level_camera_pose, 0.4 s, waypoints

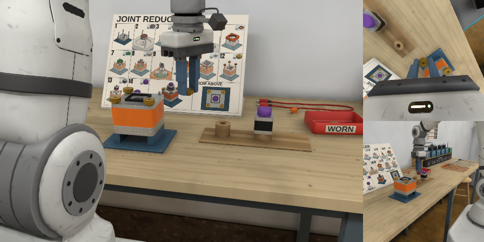R 12 198 731, 0 100 0, -72 -1 -70, 24. Base. Camera 334, 0 35 94, 100 1 0
R503550433500600500428499430024 B500500500

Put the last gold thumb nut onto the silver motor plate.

R499545437500600499468499405019
